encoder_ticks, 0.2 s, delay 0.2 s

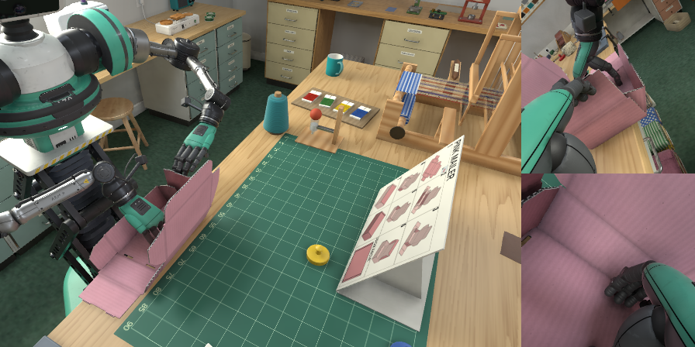R joints 37 35 -62 119 14 -83 62, 417 -48 897, 0 0 -100, 100 9 0, 61, tips 15 11 124, 20 88 125, 4 86 125, -12 89 121, -28 90 109. L joints 15 70 -27 119 110 -55 -61, 362 169 963, 4 -26 -96, -15 95 -26, 96, tips 15 36 106, 21 -130 107, 3 -131 108, -13 -131 105, -31 -125 83. Torso joints 331. Base. Camera 949 -414 1615, -39 66 -64, 85 53 3
2463,2450,1339,3405,2211,1105,2752,61,15,11,124,20,88,125,4,86,125,-12,89,121,-28,90,109,2213,2842,1745,3396,3295,1427,1358,96,15,36,106,21,-130,107,3,-131,108,-13,-131,105,-31,-125,83,331,0,0,2048

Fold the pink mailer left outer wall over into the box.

2462,2451,1340,3407,2210,1104,2752,66,15,6,124,21,87,126,4,87,125,-12,88,121,-28,91,108,2214,2843,1745,3399,3294,1428,1361,96,15,36,105,21,-130,107,4,-131,109,-13,-131,105,-31,-125,83,330,0,0,2048
